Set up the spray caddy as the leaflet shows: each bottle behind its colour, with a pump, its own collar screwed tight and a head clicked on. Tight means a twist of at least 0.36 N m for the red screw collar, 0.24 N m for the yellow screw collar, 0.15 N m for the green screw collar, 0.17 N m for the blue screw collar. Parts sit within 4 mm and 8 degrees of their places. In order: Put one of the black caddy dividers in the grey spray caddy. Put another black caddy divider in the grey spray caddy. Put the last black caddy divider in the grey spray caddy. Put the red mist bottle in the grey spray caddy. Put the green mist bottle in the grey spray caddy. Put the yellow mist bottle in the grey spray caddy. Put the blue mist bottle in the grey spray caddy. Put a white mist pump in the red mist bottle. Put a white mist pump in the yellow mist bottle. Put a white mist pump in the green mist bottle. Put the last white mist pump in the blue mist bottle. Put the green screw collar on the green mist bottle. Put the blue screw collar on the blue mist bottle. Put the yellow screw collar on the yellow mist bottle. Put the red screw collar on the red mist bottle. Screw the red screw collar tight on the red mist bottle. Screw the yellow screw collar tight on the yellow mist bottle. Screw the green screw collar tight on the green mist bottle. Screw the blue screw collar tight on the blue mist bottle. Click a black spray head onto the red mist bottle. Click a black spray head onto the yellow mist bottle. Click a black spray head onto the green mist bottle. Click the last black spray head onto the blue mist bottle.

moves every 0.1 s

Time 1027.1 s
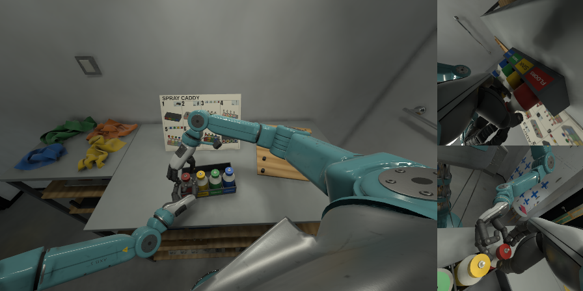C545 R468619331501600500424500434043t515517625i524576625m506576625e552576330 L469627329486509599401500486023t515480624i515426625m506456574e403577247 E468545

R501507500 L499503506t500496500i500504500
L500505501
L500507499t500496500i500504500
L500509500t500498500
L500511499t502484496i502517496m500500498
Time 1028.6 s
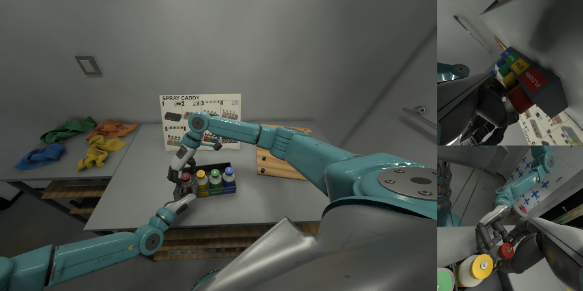C545 R468621332500600500424500435043t515517625i524576625m506576625e552577330 L469630332486507599401502486016t509474623i514430625m506456565e405579249 E468545

Lt507488497i503513497m500499498
Lt507489498i503512497m500499498
Lm500499499
Lt507488498i503514497
R499501501 Lt507485497i503517496
Rt500507499i500495500m500495500 Lt507483496i503518495
R499501501500502500500 Lt507484496
R500500501500503500500i500495500m500495500 Lt507485496i503517495
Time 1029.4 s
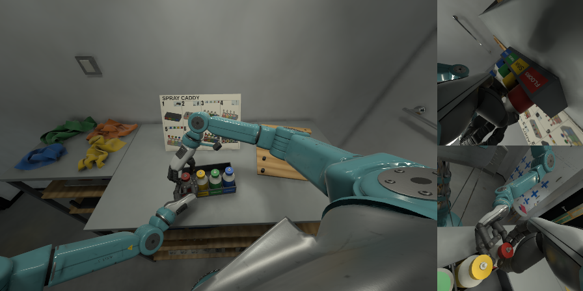C545 R468621332500600500424500435038t515520625i524573625m506573625e552577330 L469630332486507599401502486016t509474623i514430625m506455563e405579249 E468545

R500500501500503500500t500504500i500495500m500495500 Lt507486497i503516496
R499501501500503500500t500503500i500495500m500495500
R499501501500504500500t500498500i500495500m500495500 Lt507484496i503518495
R500501501500516500500i500495500m500495500
R500501501500534500500i500499500m500495500
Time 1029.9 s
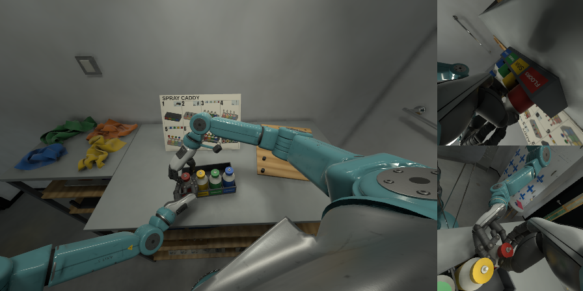C545 R468621332501600500419501442028t515523624i524566626m506566625e555577330 L469630332486507599401502486016t509474623i514430625m506455563e405579249 E468545

R500501502500546500500t501501500i500499500m500499500
R501501502500550500500t501508499i499497499m500497498
R501501502501551500500t501515497i499493498m500494497
R500501502501551501500t502519495i498491497m500491496
R500501502501551501500t501516496m500490496
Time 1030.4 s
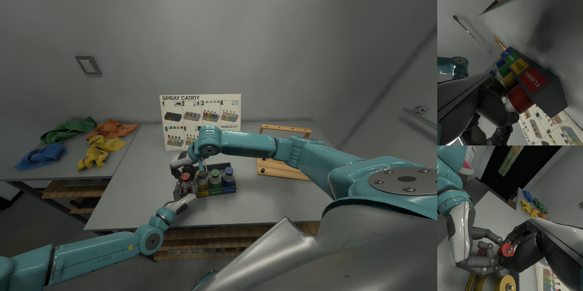C545 R468621332501600500405501533024t515526624i524564625m506566625e563583325 L469630332486507599401501486016t509474623i514430625m506455563e405579249 E468545

R500500502500551500500t501516496i498490497m499489496
R500500502500552500500
R500500502501552500500
R500500501501544500500t501517496i499491498
R500500501501532500500
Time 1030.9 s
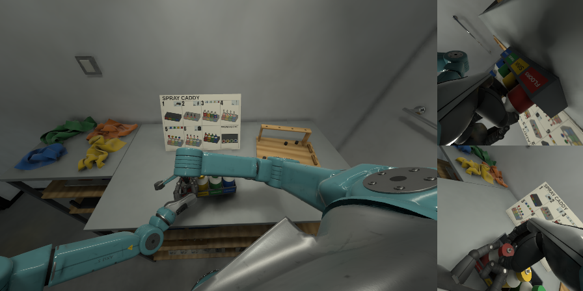C545 R468621332500600500469500595024t515526624i524564625m506565625e546595316 L469630332486507599401502486016t509474623i514430625m506455563e405579249 E468545

R500500501500523499500
R498500500500520499500t501511497i499494498m500493497e481493503
R497500499500519500500e484463531
R498501499500523500500e479435548
R501501501499532500500t503512497i499493498m500490497e469428539 Lt507483496
